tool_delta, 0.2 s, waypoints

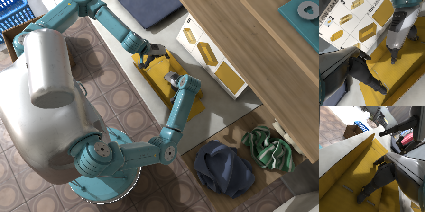R -6 1346 602, 0 100 0, -56 0 83, 78, tips 15 -17 120, 15 108 123, 6 44 74. L -74 1277 700, -8 100 -4, -90 -9 -44, 71, tips 15 12 123, 16 -103 125, 6 -44 74. Base. Camera 2155, -5 93 35, 100 5 0

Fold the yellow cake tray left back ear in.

R499496512505501501485t500501501i498496500m500500501 L497497500501500503495t500494501i499507501m500500500 B500500500
